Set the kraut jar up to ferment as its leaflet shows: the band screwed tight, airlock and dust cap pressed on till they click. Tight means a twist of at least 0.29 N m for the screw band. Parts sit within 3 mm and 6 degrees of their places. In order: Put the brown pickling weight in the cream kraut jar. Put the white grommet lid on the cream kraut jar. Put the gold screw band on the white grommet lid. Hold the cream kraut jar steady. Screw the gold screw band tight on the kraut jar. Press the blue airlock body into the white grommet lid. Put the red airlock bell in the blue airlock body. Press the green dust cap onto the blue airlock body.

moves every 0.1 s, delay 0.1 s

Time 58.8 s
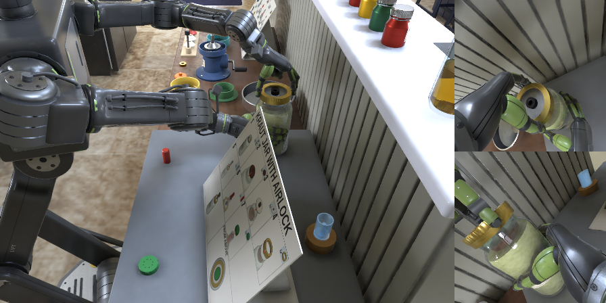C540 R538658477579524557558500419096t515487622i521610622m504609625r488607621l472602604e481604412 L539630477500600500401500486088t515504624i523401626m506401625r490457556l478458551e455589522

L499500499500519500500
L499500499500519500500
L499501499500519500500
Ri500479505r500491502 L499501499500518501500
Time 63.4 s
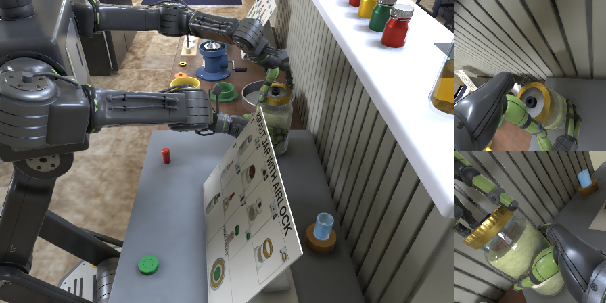C540 R538658476579524557558500419096t515487622i521609622m505609625r488607622l472602604e481604412 L539631477500600500427500432096t515512623i524394624m507393625r490460566l479461559e463590510

hold
Lt500494501i500505501m500506500
hold
Lt500493501i500507501m500506501
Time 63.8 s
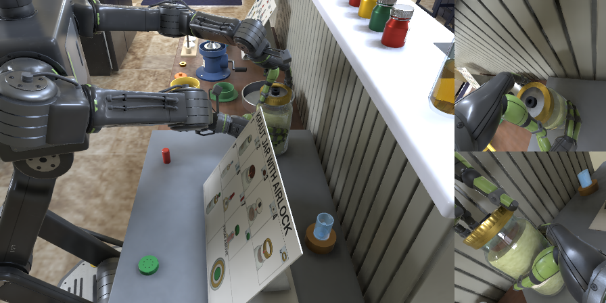C540 R538658476579524557558500419096t515487622i521609622m505609625r488607622l472602604e481604412 L539631477500600500428500431096t515509624i524397625m506397625r490460566l479461559e463590510

Ri500479506 Lt500500501i500501500m500506500
Li500501500m500501500
Lt500494502i500504501m500502500r500500499
Lt500488503i499507502m500505501r500500497l500500498
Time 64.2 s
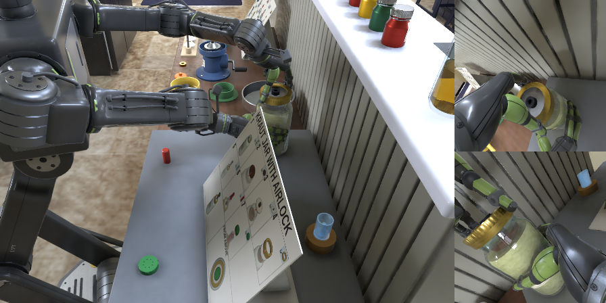C540 R538658476579524556558500419096t515487622i521610622m505608625r488607622l472602604e481604412 L539631477500600500428500431095t515509624i524399625m506400625r490460566l479461559e463590510

Lt500484503i499508502m500508501
Lt500486503i499509502r500500497l500500497
L499499499500503500500r500500497
Ri500477506r500492502 L499500499500510500500r500500497l501499498
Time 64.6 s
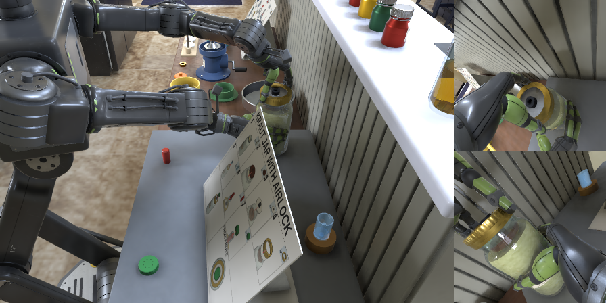C540 R538658476579524556558500419096t515487622i521610622m505608625r488607622l472602604e481604412 L539631477500600500428500431091t515506625i524400626m506400625r490460563l479460556e463590510

L499501498500515500500r500500497l501499498
L499502498500517500500
L499501498500518500500r500499497l500500498
L499501498500518500500
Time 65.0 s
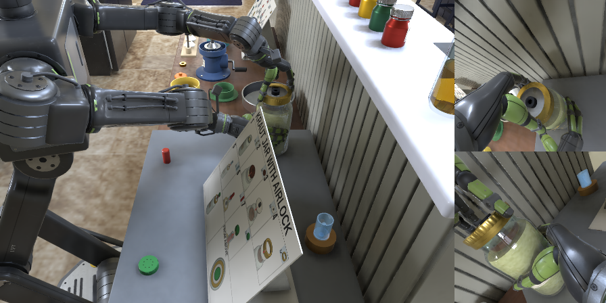C540 R538658476579524556558500419096t515487622i521610622m505608625r488607622l472602604e481604412 L539631477500600500415500448091t515506625i523400626m506401626r490460560l479460554e460590514

L499501498500518500500r500499498l500500498
L499501498500518500500
L499502498500518500500
L499502498500518500500r500499499l500499499
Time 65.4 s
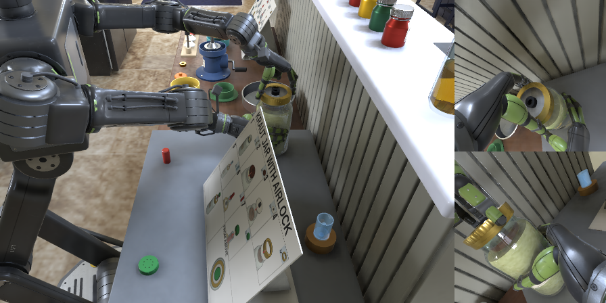C540 R538658476579524556558500419096t515487622i521610622m505608625r488607622l472602604e481604412 L539631477500600500404500472091t515506625i523400626m506401626r490459557l479460552e457591519

L499501498500518500500
L499501498500517500500
L499501498500517500500
L499501498500518500500
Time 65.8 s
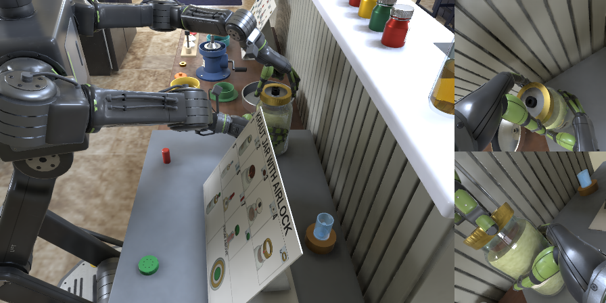C540 R538658476579524556558500419096t515487622i521610622m505608625r488607622l472602604e481604412 L539631477500600500400500494091t514506625i523400626m506401626r490458556l478459551e454591522

L499501498500518500500
L499501498500518500500
L499501498500518501500
L499501498500518501500
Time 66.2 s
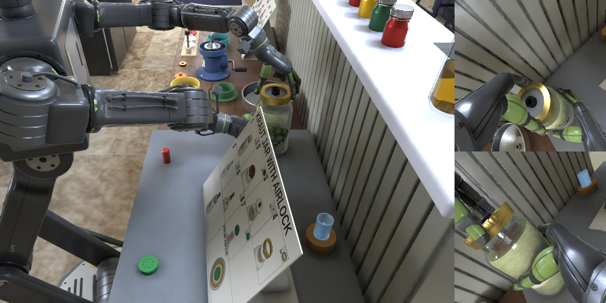C540 R538658476579524556558500419096t515487622i521610622m505608625r488607622l472602604e481604412 L539631477500600501403500523091t514506625i523400626m506401626r490458556l478459551e452591524

L499501498499517500500
L498501498499518500500
L498501498500518500500
L499502497500518500500
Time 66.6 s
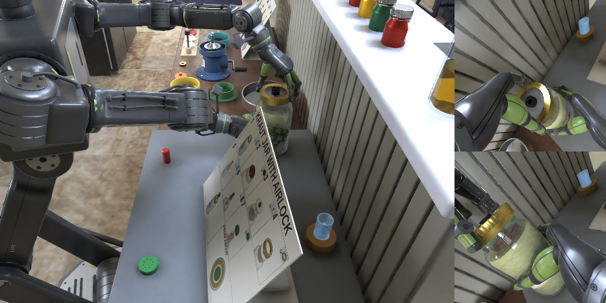C540 R538658476579524556558500419096t515487622i521610622m505608625r488607622l472602604e481604412 L539631477500600500412500547091t514506625i523400626m506401626r490458556l478459551e452591525

L499502497500518501500
L498501497500517501500
L498501498500517500500
L498502498500518500500
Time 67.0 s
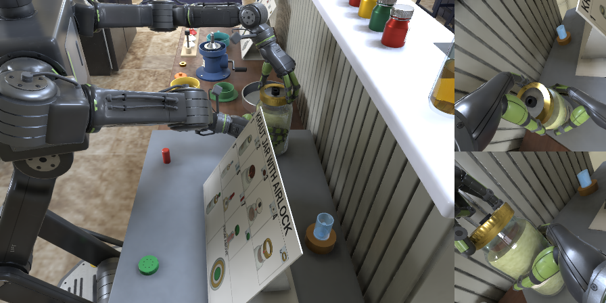C540 R538658476579524556558500419096t515487622i521610622m505608625r488607622l472602604e481604412 L539631477500600500427500568091t514507625i523400626m506401626r490458556l478459551e453592523

L498501497500518501500
Rt497520503i500476506m499485502 L498501497500518501500
L498502497500515500500
hold
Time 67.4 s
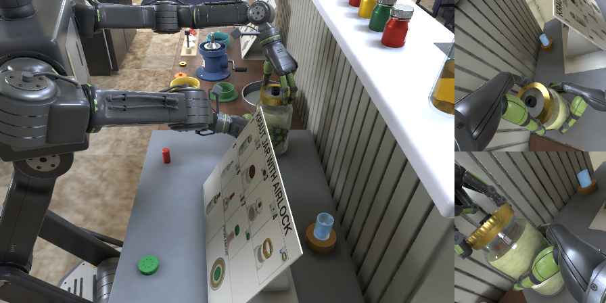C540 R538658476579524556558500419096t515487622i521610622m504608625r488607622l472602604e481604412 L539631477500600500446500584091t514507624i523401626m506401626r490458556l478459551e456592519

L498501498t502487503r499499499
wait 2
L499499499500500500500t501492502i500504501m500503500
Lt500499500i500501500m500501500
Lt500502499i500498500m500498500
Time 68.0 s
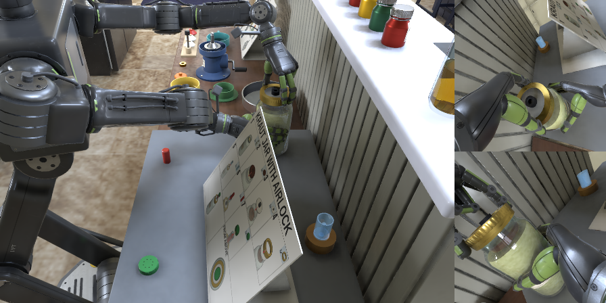C540 R538658476579524556558500419096t515486622i521610622m504608625r488607622l472602604e481604412 L539631477501600500449501586092t514508624i523400626m506401626r490457556l478459551e457592518

Lt500503499i500497500m500496500
Li500497499m500496500
Lm500497500
hold
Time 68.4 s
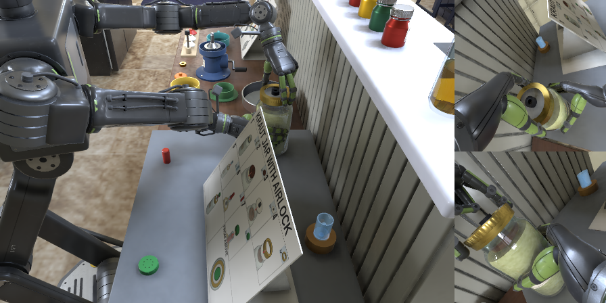C540 R538658476579524556558500419096t515486622i521610622m504608625r488607622l472602604e481604412 L539631477501600500449501586096t514511623i523398625m506397626r490457556l478459551e457592518

Li500498499
Li500497499
hold
Li500497499
Li500497499
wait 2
Lt500501500m500498500r501502503l500501501
Lr501503504l501502505
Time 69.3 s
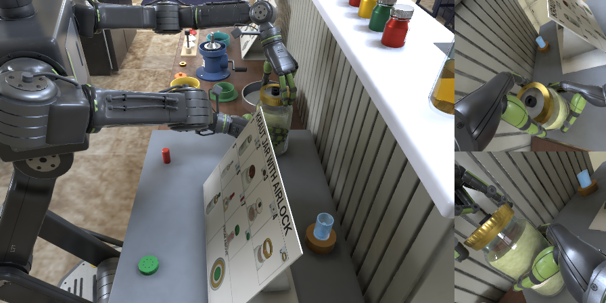C540 R538658476579524556558500419096t515486622i521610622m504608625r488607622l472602604e481604412 L539631477501600500449501586096t514511623i523395624m506396626r490457556l478459551e457592518

Lt501501500m500498500r500500505l500501504
Lr500501503l500501503
L499499498500497500500r500500502l500500502
L498499498500491501500r500500502
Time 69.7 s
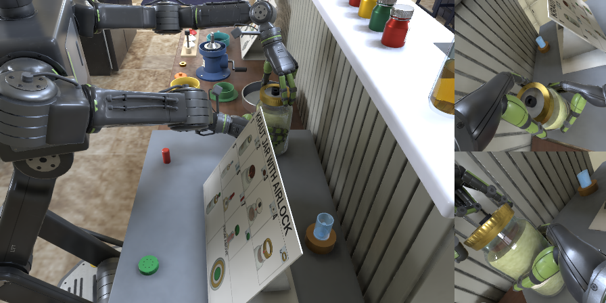C540 R538658476579524556558500419096t515486622i521610622m504608625r488607622l472602604e481604412 L539631477501600500449501586096t515512623i523395624m506394626r490459561l478460556e457592518

L498499498501483501500r500500502l500500502
L499499498501474500500r500500502
L499499498500468499500r500500502l500500502
L498499499500466499500r500500502
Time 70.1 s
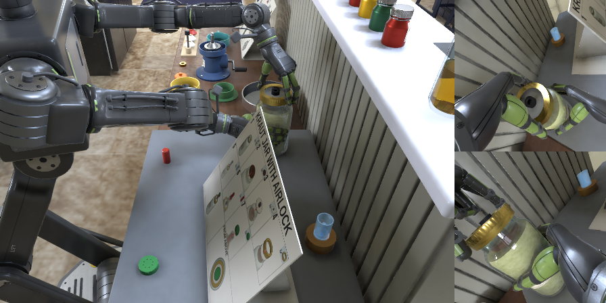C540 R538658476579524556558500419096t515486622i521610622m504608625r488607622l472602604e481604412 L539632477500600501426499567096t515512623i523395624m506394626r490459564l478461558e454592522

Rt497520503i499478506m501486502r501492502 L499498499500465500500r500500502
L500498498500465500500
L499498498500465500500
L499498498500466500500e507498493
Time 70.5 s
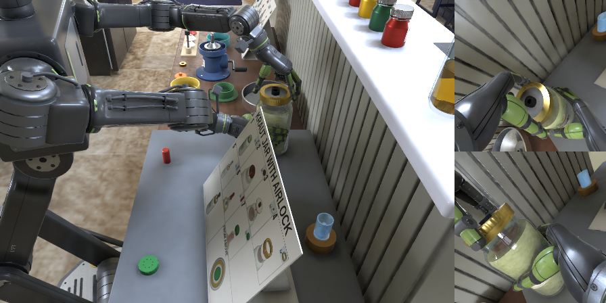C540 R538658476579524556558500419096t515486622i521610622m505608626r488606622l472602604e481604412 L539631477500600501402500522096t515512623i523394624m506394626r490459566l478460559e452592524

L499499499500465500500
L500499499500465500500
L500499498500466500500l501501501
L499500499500466500500
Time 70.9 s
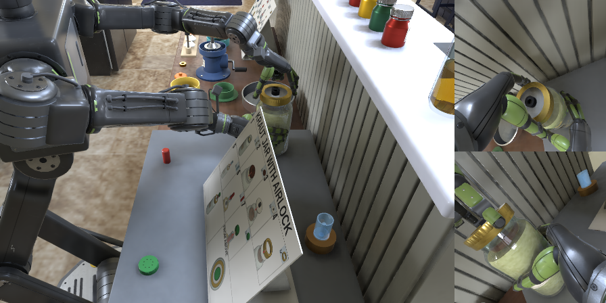C540 R538658476579524556558500419096t515486622i521611622m505608626r488606622l472602604e481604412 L539631477500600500404500471096t515512623i523394624m506394626r490459566l478460559e456592520

L499500499500468500500
L499499498500473500500e514497479
L499499498501482500500
L499498499501491500500
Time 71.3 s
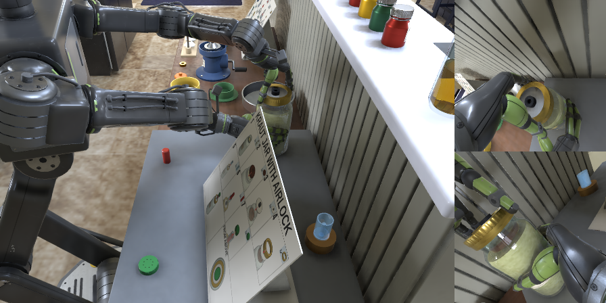C540 R538658476579524556558500419096t515486622i521610622m505608626r488606622l472602604e481604412 L539631476500600500425500434096t515512623i523394624m506394626r490459566l479461560e461592512

hold
hold
Lt500495501i500505501m500505499
hold
Lt500495501i501500500m500504500
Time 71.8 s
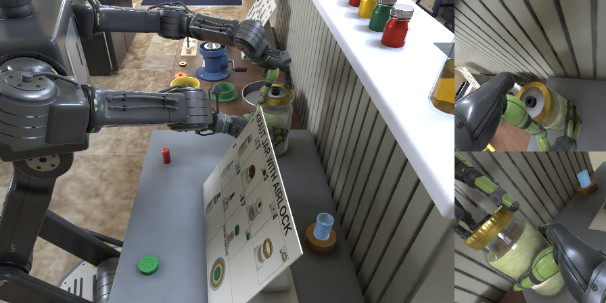C540 R538658476579524556558500419096t515486622i521610622m505608626r488606622l472602604e481604412 L539631477500600500428501430096t515511623i523395625m506395626r490459566l479461560e463592510

Lt500494500m500506500
Lt500494500i500498499
Lt500498501i500502501m500502501
Lt500492502i499506502m500505501r500500498l500499498
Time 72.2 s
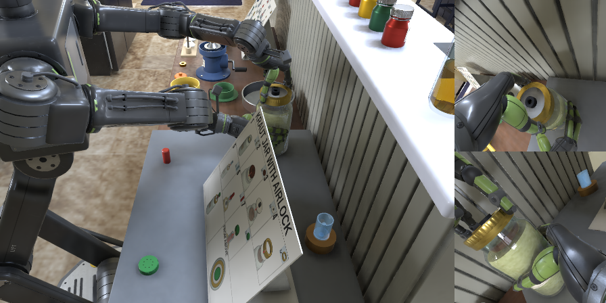C540 R538658476579524556558500419096t515486622i521610622m505608626r488606622l472602604e481604412 L539631477500600500428501430092t515505624i524396625m506400625r490459566l479461560e463592510

Lt500484502i499508502m500509500r500500497l500500497
Lt500482502i499509502m500510500l501500497
Li500509502m501511500r500500497l501500497
Lr500500497
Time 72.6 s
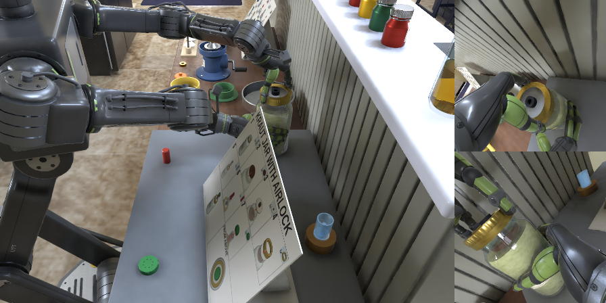C540 R538658476579524556558500419096t515486622i521610622m505608626r488606622l472602604e481604412 L539631477500600500428501430089t515503625i523398625m506400625r490459563l479461557e463592510

Ll500500498
Lr499500497l500500498
L499500498500502500500
L499500498500506500500r500499497l500499498
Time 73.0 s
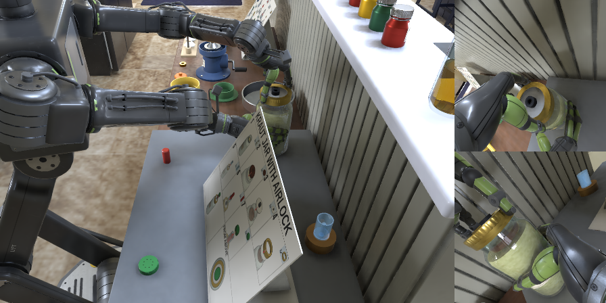C540 R538658476579524556558500419096t515486622i521611622m505608626r488606622l472602604e481604412 L539631477500600500428500430089t515503625i524399626m506400625r490460560l479461554e463592510

L499500499500510500500
L499501499500511500500
L499501499500511500500r500499498l500499499
L499500498500511500500
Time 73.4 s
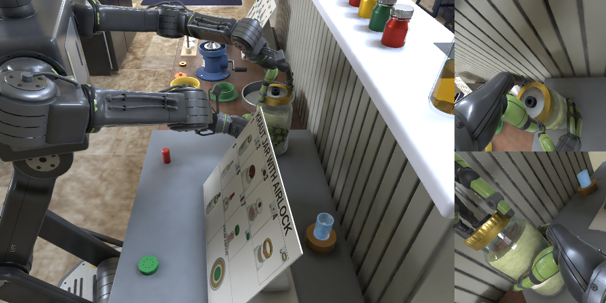C540 R538658476579524556558500419096t515486622i521610622m505608626r488606622l472602604e481604412 L539631477500600500421500439089t515503625i524399626m506400625r490459558l479460552e461592512

L499501498500511500500
L499501498500511500500t501484502r499499499l500499499
L499500498500511500500
L499501498500511500500
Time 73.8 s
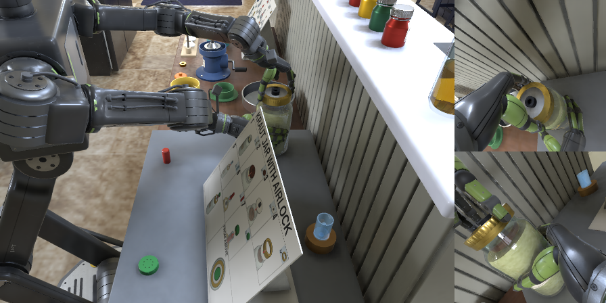C540 R538658476579524556558500419096t515486622i521611622m505608626r488606622l472602604e481604412 L539631477500600501411501454089t514503625i524399626m506400625r490458556l478458551e459592515

L499501498500510500500
L499501498500511500500
L499501498500511500500
L499501498500511500500t503483502i499507502m500510501
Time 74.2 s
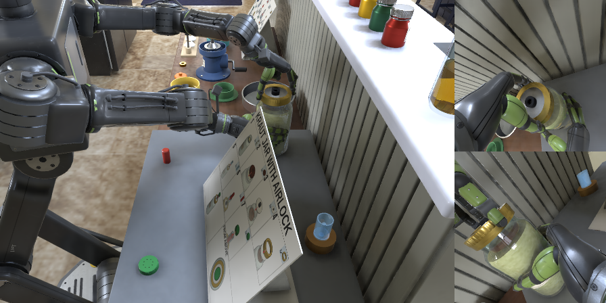C540 R538658476579524556558500419096t515486622i521611622m505608626r488606622l472602604e481604412 L539631477500600501405501469089t514503625i524399626m506400625r490457556l478458551e457592518

L499501498500511500500
L499501498500511500500
L499501498500511501500
L499501498500511501500
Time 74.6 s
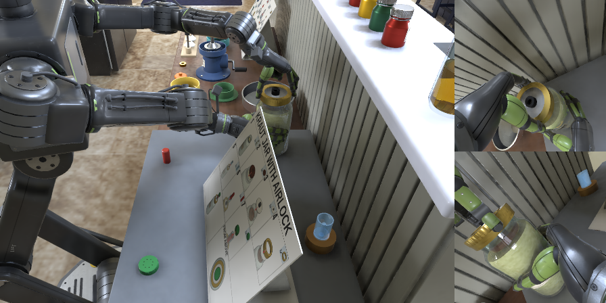C540 R538658476579524556558500419096t515486622i521611622m505608626r488606622l472602604e481604412 L539631477501600501401501484089t515504625i523398626m505400626r490457556l478458551e455592521

L499501498500511500500
L498501498499510500500
L498501498499510501500
L499501498500511501500
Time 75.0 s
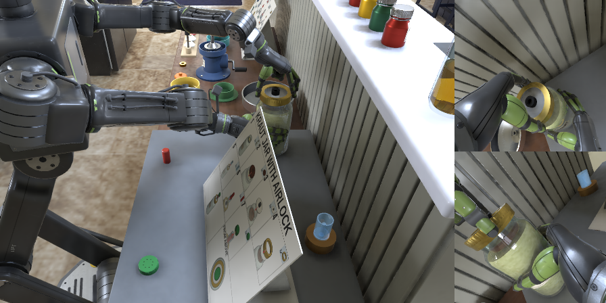C540 R538658476579524556558500419096t515486622i521611622m505608626r488606622l472602604e481604412 L539631477501600500400501499089t515503625i523398625m505400626r490457556l478458551e453592523

L499501497500511500500
Rt498520503i500476506m499486502r500492502 L498501497500511500500t501484501
L498501498500511501500
L499501498500511501500
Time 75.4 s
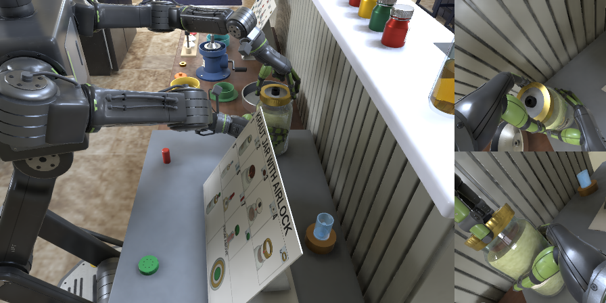C540 R538658476579524556558500419096t515486622i521610622m504608626r488606622l472602604e481604412 L539631477501600500401501515089t515503625i523398626m505400626r490457556l478458551e452592524

L499501498500511501500
L498501498500511501500
L498501498500511501500
L498501498500511501500
